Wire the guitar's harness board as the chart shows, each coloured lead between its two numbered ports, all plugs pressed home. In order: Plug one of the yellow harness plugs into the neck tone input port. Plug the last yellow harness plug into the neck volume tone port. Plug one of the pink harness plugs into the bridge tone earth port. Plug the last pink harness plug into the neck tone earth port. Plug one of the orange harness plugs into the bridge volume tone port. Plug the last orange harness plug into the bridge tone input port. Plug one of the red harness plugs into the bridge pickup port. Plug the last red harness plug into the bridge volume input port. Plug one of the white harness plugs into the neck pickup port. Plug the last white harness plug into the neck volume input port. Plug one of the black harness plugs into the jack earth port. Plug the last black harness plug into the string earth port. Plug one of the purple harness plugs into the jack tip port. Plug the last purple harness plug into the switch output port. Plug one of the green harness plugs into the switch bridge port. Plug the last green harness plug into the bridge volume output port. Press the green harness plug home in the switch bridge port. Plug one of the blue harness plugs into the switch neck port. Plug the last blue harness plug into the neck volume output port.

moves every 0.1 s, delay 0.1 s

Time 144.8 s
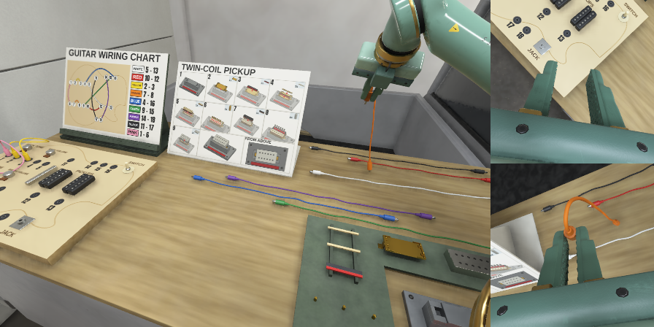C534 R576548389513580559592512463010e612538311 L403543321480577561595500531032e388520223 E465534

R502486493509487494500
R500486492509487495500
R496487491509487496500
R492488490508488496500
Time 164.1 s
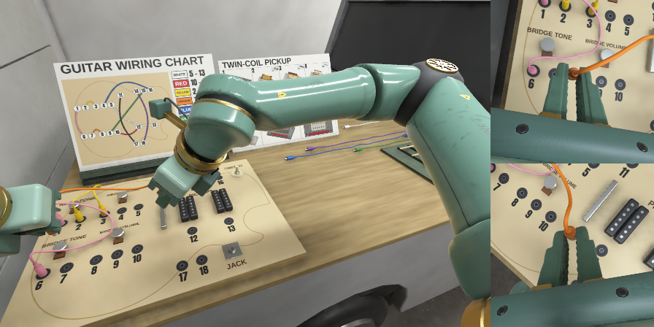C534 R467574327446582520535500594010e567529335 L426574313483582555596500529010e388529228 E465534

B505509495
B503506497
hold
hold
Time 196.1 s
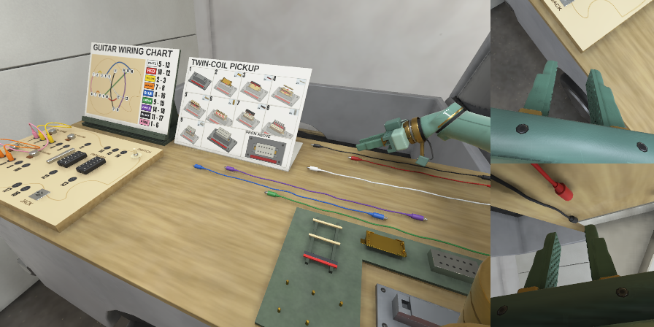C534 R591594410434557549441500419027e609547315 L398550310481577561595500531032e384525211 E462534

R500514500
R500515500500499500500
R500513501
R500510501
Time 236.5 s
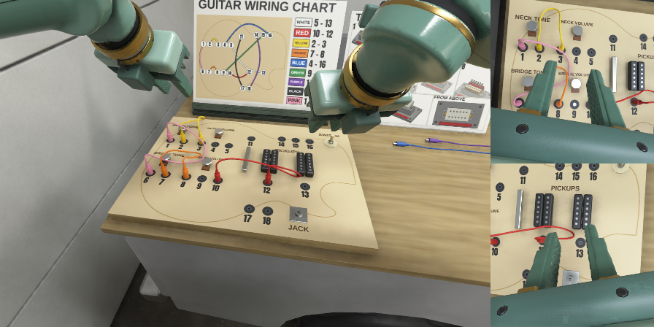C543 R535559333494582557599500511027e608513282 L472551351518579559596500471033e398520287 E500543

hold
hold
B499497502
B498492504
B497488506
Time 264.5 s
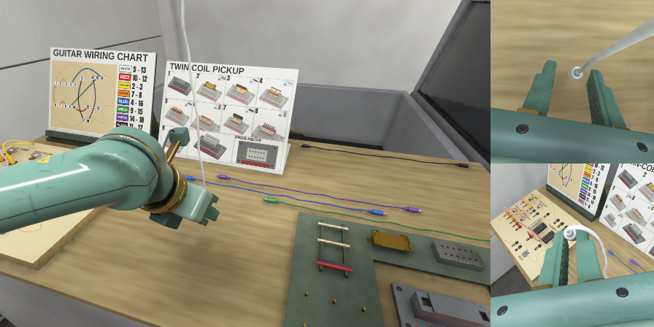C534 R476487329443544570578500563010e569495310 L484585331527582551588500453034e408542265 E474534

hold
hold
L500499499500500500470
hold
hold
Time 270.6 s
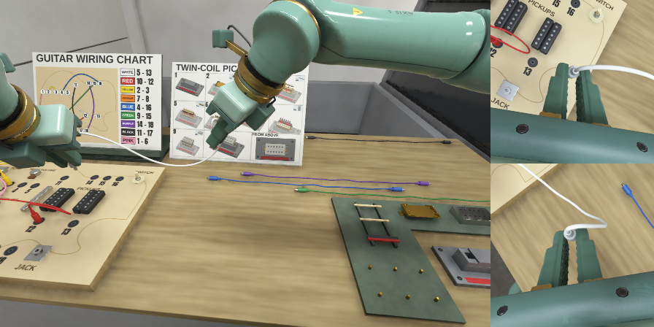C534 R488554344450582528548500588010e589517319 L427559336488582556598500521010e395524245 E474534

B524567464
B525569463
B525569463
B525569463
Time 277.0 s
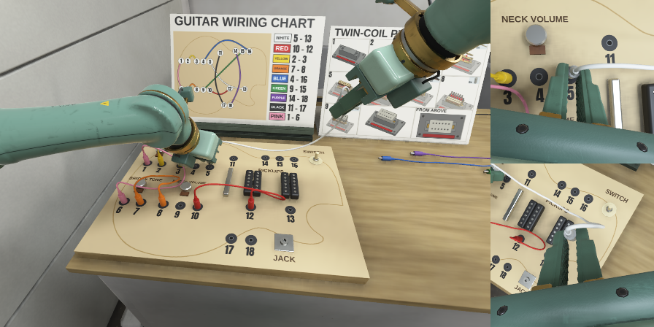C541 R541551339467582547582500558010e618514272 L481591357520582554594500466010e406542295 E500541

L500500499
L500501499
L500503499
L500503499
L500502499
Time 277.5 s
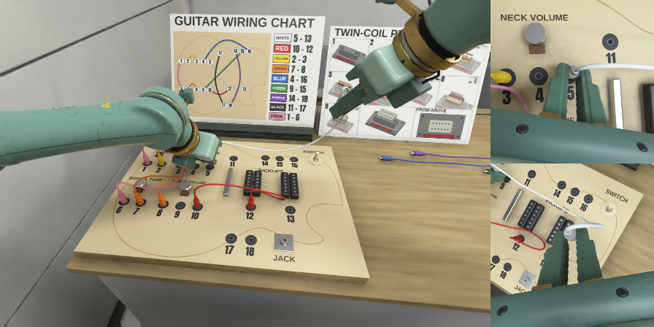C541 R541551339467582547582500558010e618514272 L481592357520582554594500466010e406542295 E500541

L500502499
L500503499
L500503499
L500503500
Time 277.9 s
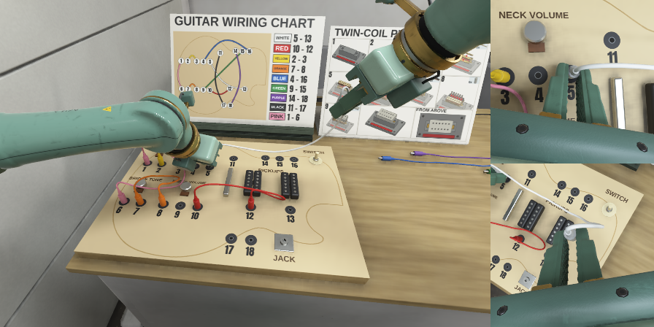C541 R541551339467582547582500558010e618514272 L481593357519582554594500466010e406543295 E500541

L500504500
L500505500
L500506500
L500507500
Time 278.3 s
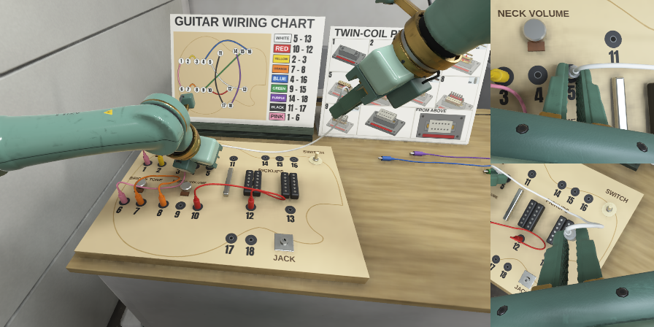C541 R541551339467582547582500558010e618514272 L481595357520582554594500466010e406544295 E500541

L500508500
L500508500
L500507500
hold
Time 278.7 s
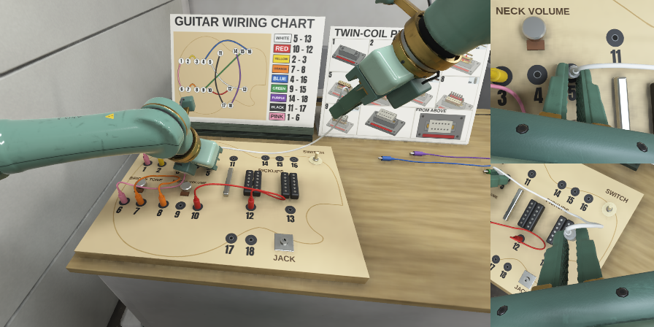C541 R541551339467582547582500558010e618515272 L481596357520581555594500466010e406545295 E500541

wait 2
L500504500
L500502500
L500501500
L500499500
L500498500
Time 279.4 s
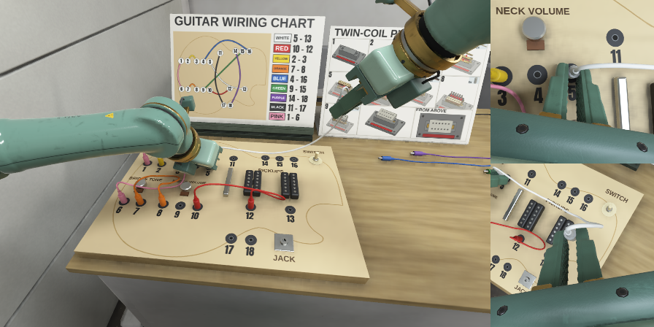C541 R541551339467582547582500558010e618514272 L481596357520582554594500466010e406545295 E500541

L500497500
hold
hold
L500498500
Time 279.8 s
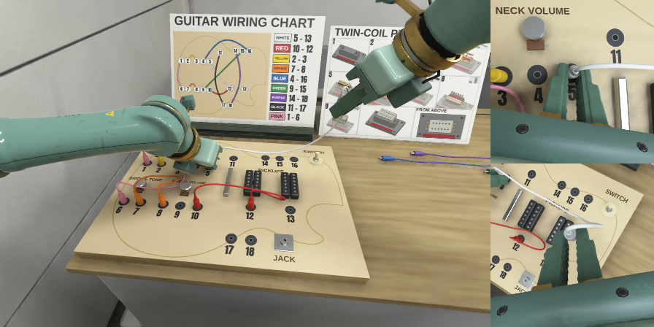C541 R541551339467582547582500558010e618514272 L481596357520582553594500466010e406544295 E500541

L500499500501500500515
L500499500501500500512
hold
hold
hold
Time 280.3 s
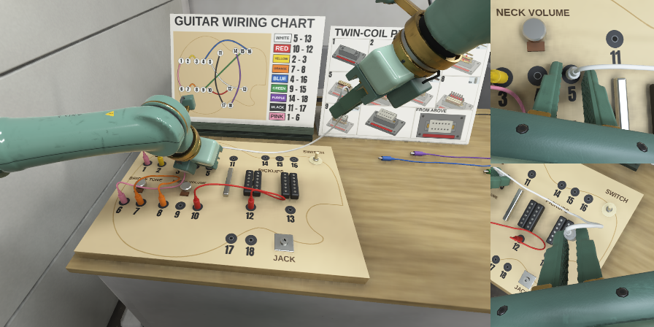C541 R541551339467582547582500558010e618514272 L481595357520582554594500466022e406545295 E500541

hold
L500500499
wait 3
L499498498
L498496497
L498492495
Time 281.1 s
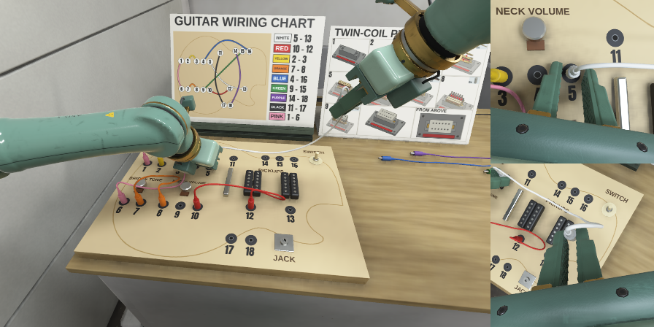C541 R541551339467582547582500558010e618514272 L481595356520582554594500466022e406545295 E500541

L497488492
L496484490
L495480489500500500504e493485496
L493476489500499500500
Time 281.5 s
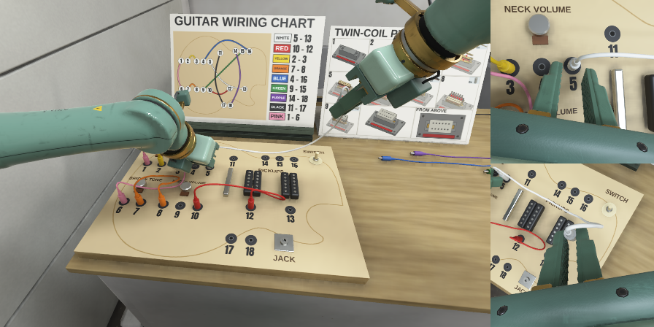C541 R541551339467582547582500558010e618514272 L480591354520582554594500466022e403542293 E500541

L491473489500499500500
L490469490501499500500
L488466491501498500500
L486464492501498499500
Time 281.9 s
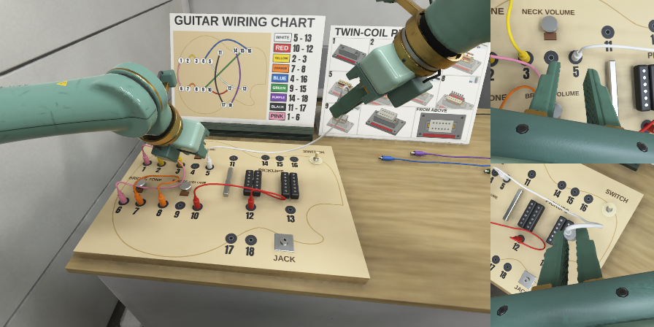C541 R541551339467582547582500558010e618514272 L476579349519581555595500467026e399534290 E500541

L485463492501498499505
L484464493501497500500
L486465493501498500506
L489470494501498500500
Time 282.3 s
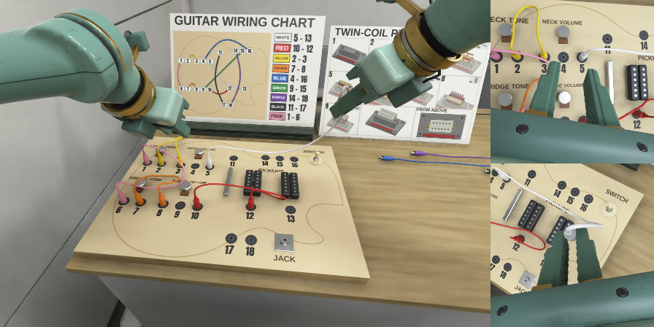C541 R541551339467582547582500558010e618514272 L470564346518580558596500471026e394527285 E500541

L491476495
L493483497500499500500
L496489498
L498495499
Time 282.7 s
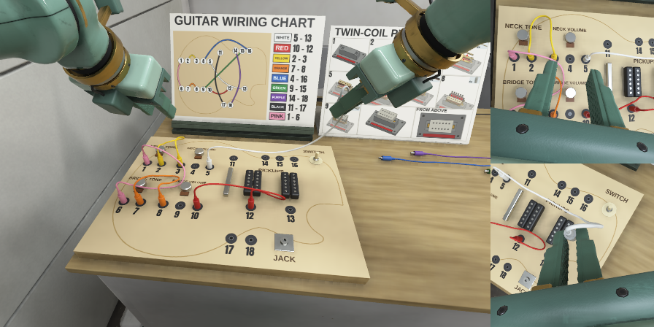C541 R541551339467582547582500558010e618514272 L465553344517579559596500473032e391522282 E500541

hold
L500499499
hold
hold
R499501498500501500500
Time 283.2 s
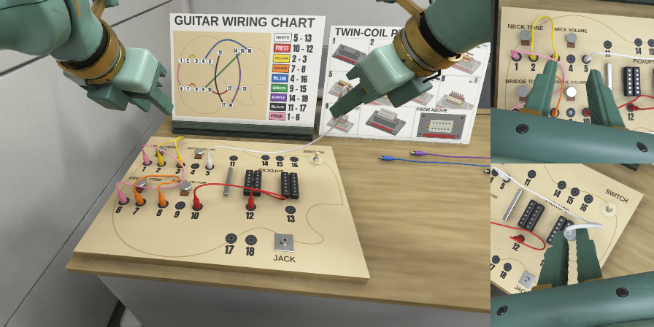C541 R541551339467582547582500558010e618514272 L465552344517579559596500473032e391521281 E500541

R498504495500502500500
R497508492500504500500
R495512489500505500500
R493516487500507500500
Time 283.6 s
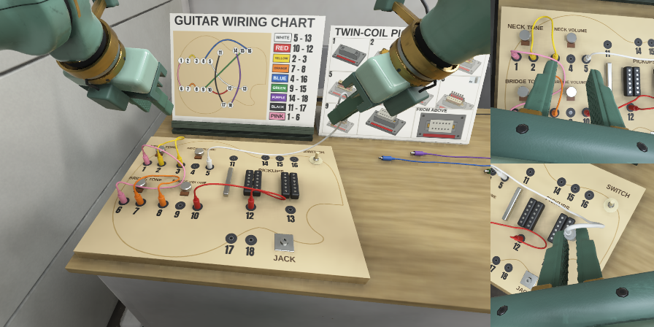C541 R540553336469582548584500554010e618514272 L465552344517579559596500473032e391521281 E500541

R492520484500508500500
R492522482500509500500
R492522482500510500500
R491521482500510500500
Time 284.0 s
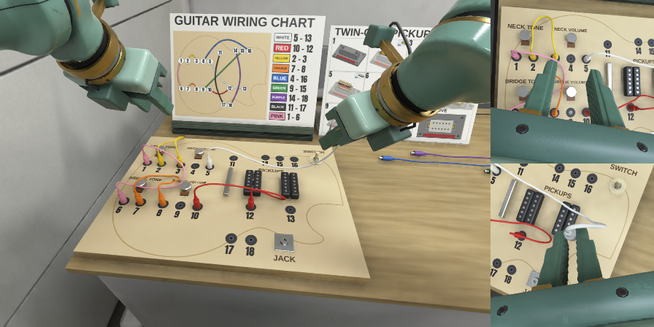C541 R537562330475582552590500543010e618515273 L465552344517579558596500473032e391521281 E500541

R491521481500509500500
R491522482500510500500
R491522484499510500500
R491522488499509500500
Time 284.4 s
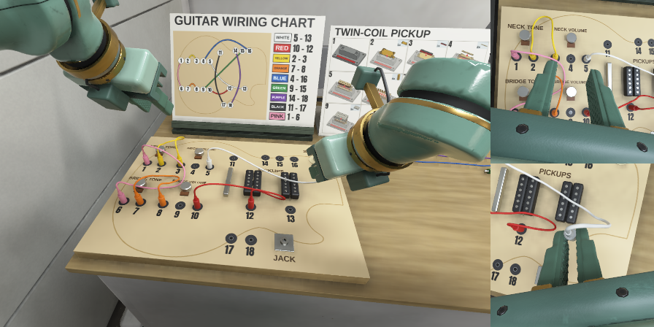C541 R533572322483582555596500529010e613515278 L465552344517579559596500473032e391521281 E500541

R492521492500508500500
R492521497501508500500
R492521501500508500500
R492520505500508500500
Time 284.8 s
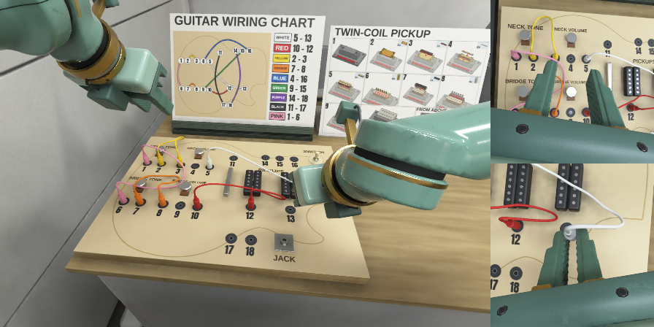C541 R529581320491582557599500516010e605516285 L465552344517579559596500473032e391521281 E500541

R492519507500507500500
R493515507500506500500
R495512506500505500500
R497508504500503500500
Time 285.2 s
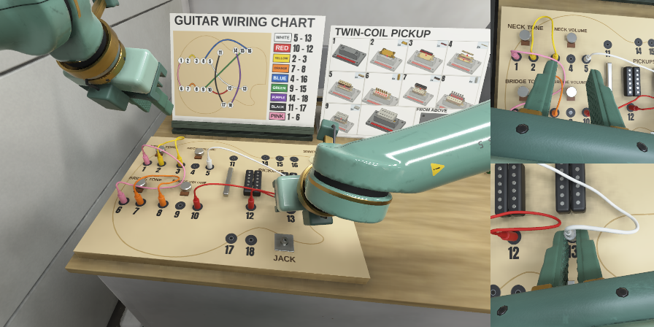C541 R526589323497582557600500506010e597520291 L465552344517579559596500473032e391521281 E500541

R498505502
R499502501500501500500
hold
hold
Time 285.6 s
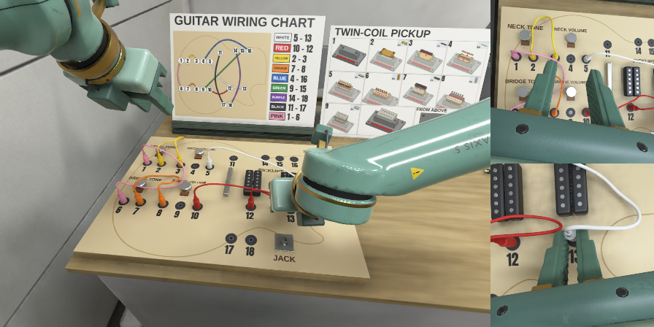C541 R525591324498582557600500504010e594521293 L465552344517579559596500473032e391521281 E500541

hold
R500501499
R500502498
R500503498
R500503499
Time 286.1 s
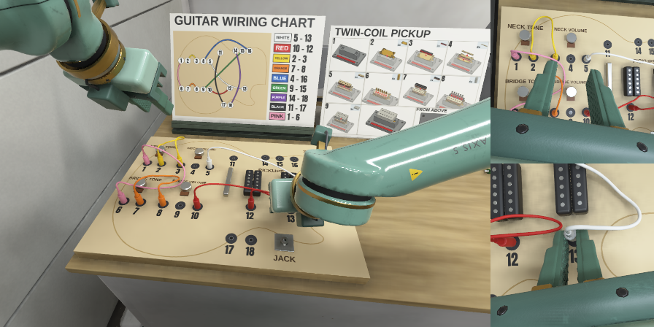C541 R525592324498582557600500504010e594522293 L465552344517579559596500473032e391521281 E500541

R500503499
R500503499
R500502500
R500502500
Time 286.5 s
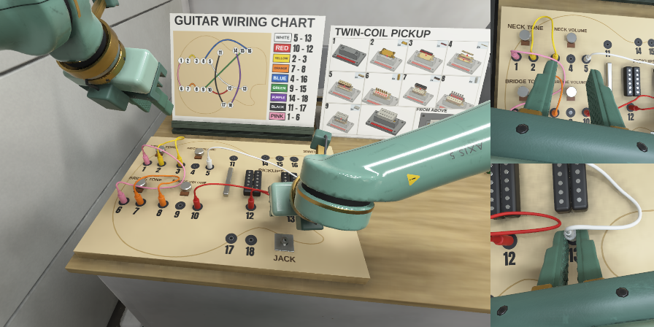C541 R525593324498582557600500504010e594522294 L465552344517579559596500473032e391521281 E500541

R500502499
R500502499
hold
hold
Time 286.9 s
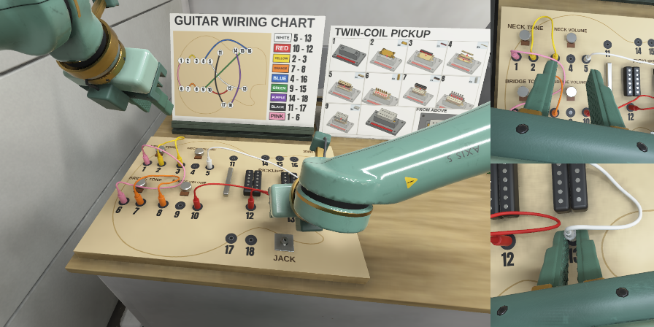C541 R525594324498582557600500504010e594523294 L465552344517579559596500473032e391521281 E500541

R500501499
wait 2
R500502499
R500504499
R500505499
R500505499
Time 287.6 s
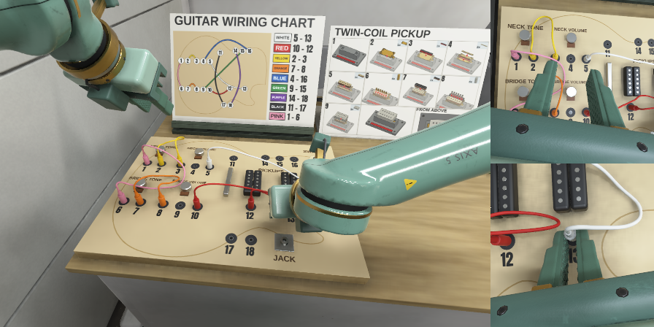C541 R525595324498582558600500504010e594523294 L465552344517579559596500473032e391521281 E500541

R500506499
R500508499
R500508499499500500500
R500506499
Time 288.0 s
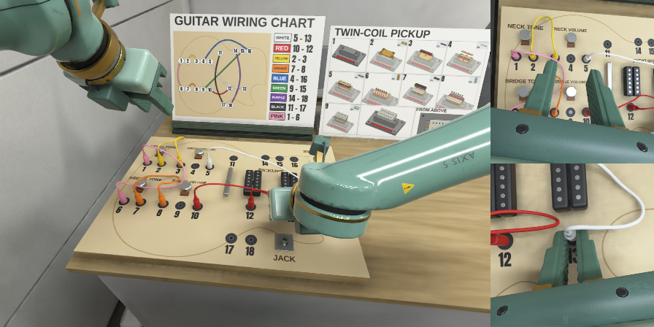C541 R525596324498581558600500504010e593524294 L465552344517579559596500473032e391521281 E500541

R500506499
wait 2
R500504499
R500502499
R500501499
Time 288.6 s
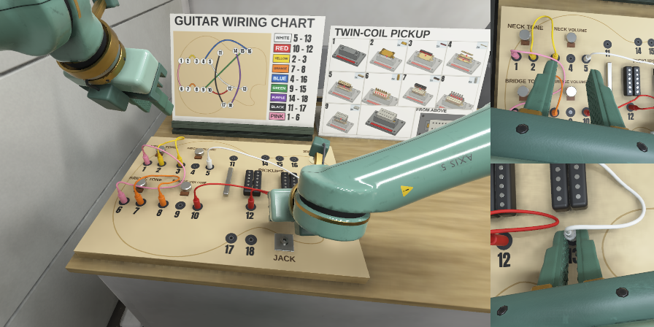C541 R525596324498581559600500503010e593524295 L465552344517579559596500473032e391521281 E500541

R500499499
R500498499
R500497499
hold
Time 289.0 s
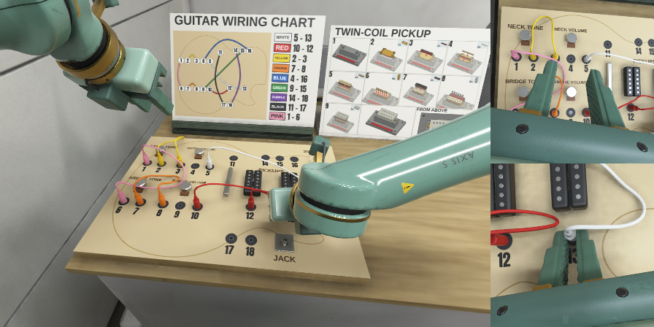C541 R525596324498582557600500504010e593524294 L465552343517579558596500473032e391521281 E500541

hold
R500498499
R500500499501500500514
R500500499501500500512
R500500499500500500500
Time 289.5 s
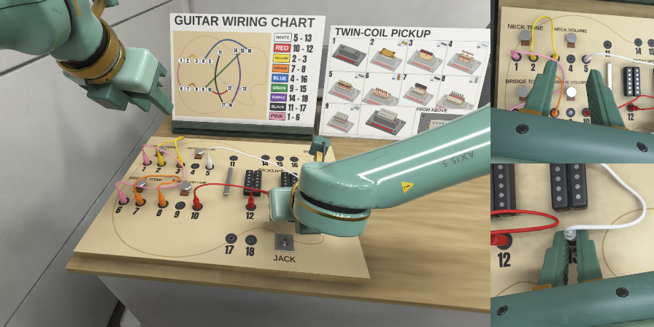C541 R525596324498582557600500504010e593524294 L465552344517579559596500473032e391521281 E500541

hold
hold
hold
R500498498
R500496496
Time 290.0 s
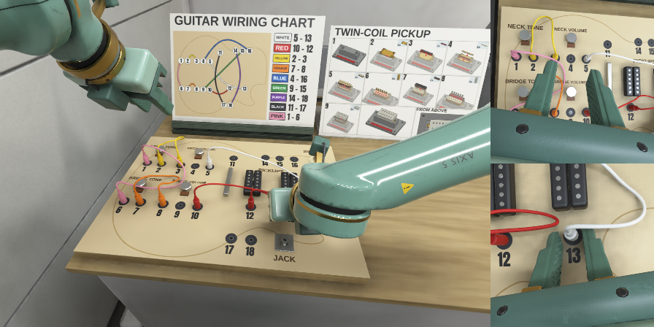C541 R525596324498582557600500504022e593524294 L465552344517579559596500473032e391521281 E500541

R500492494
R501489493
R501485491
R502482490
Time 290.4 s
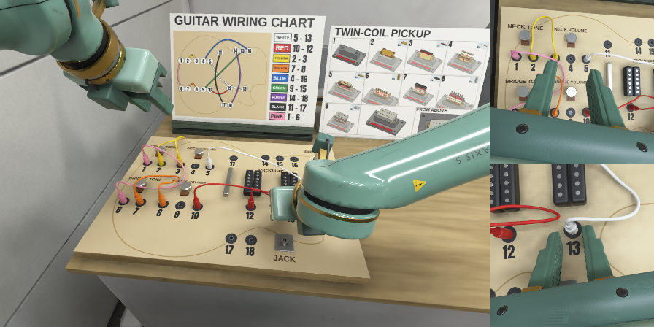C541 R525592321498582558600500504022e594522293 L465552344517579559596500473032e391521281 E500541

R505478493
R508476496500499500505
R512474501500498500500
R516473505500498500503
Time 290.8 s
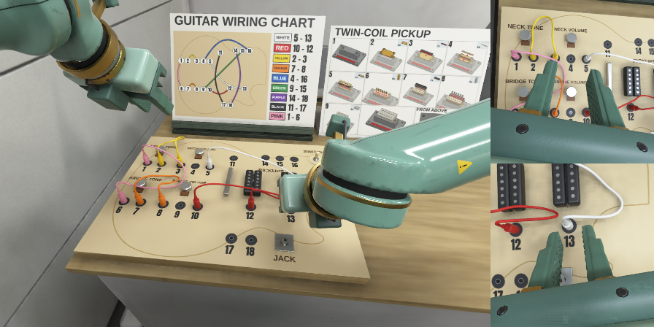C541 R528583319497582558600500505022e597516290 L465552344517579559596500473032e391521281 E500541

R519471508500498500500
R521471510500498500504
R521471512500498500500
R520472511500498500500
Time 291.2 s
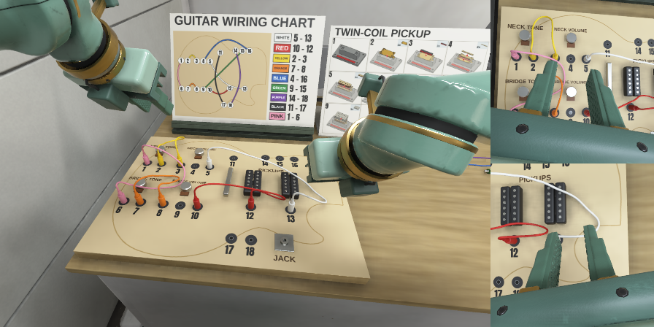C541 R536570323495582557600500508025e608512281 L465552344517579559596500473032e391521281 E500541

R517475509
R513480508500499500500
R509487505500499500504
R506492503
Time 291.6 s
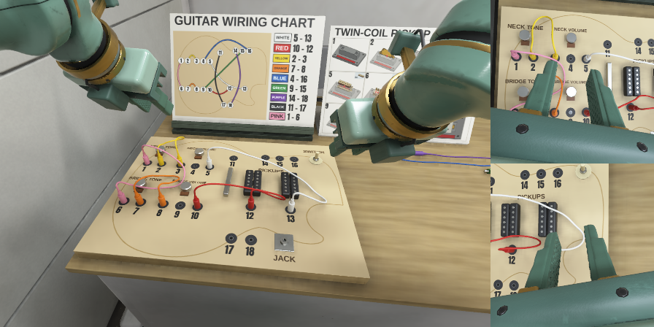C541 R543561327493582557599501511030e615511274 L465552344517579559596500473032e391521281 E500541

R503495501500500499497
hold
hold
R500500500
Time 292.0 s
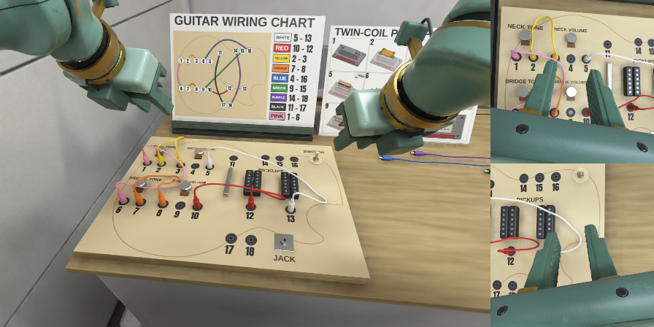C541 R544559327494582557599500511027e616510272 L465552344517579559596500473032e391521281 E500541

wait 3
B499499501
B498496504
B496492507
B494488510
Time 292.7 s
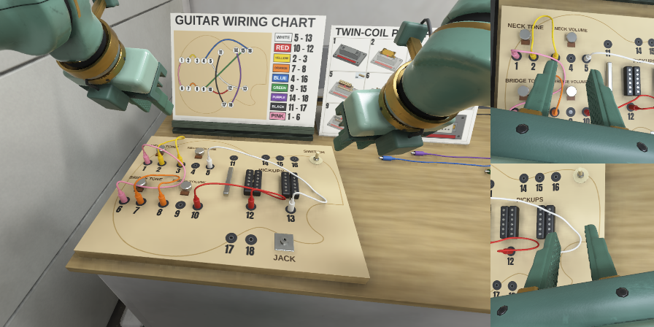C541 R544559327494582557599500511027e616510272 L465552344517579558596500473032e391521281 E500541

B493485513
B491481516
B489478518
B488475521
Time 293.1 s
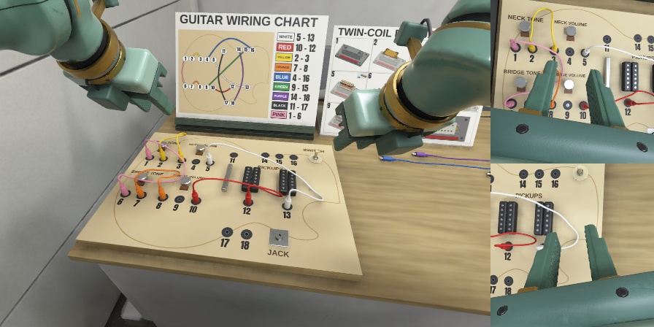C541 R544559327494582557599500511027e616510272 L465552344517579558596500473032e391521281 E500541

B487472523
B485469526
B484466529
B483464531
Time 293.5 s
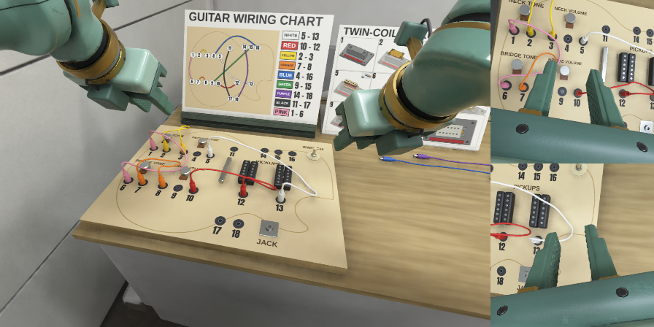C541 R544559327494582557599500511027e616510272 L465552343517579558596500473032e391521281 E500541

B482461532
B481459534
B480457537
B479454538
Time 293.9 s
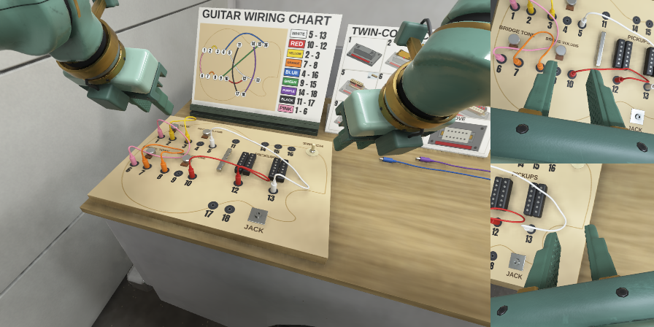C541 R544559327494582557599500511027e616510272 L465552344517579559596500473032e391521281 E500541

B478452540
B477451541
B477451541
B477449543
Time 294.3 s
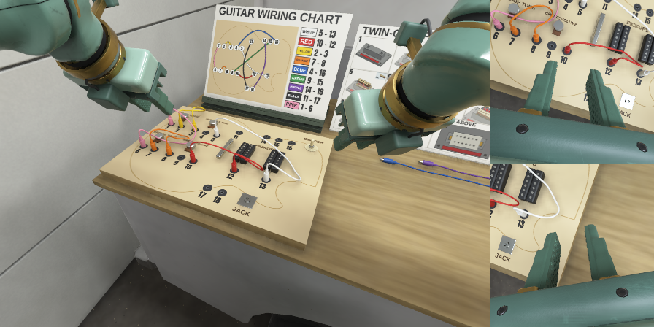C541 R544559327494582557599500511027e616510272 L465552344517579559596500473032e391521281 E500541

B476448543
B476447544
B476447544
B476447544
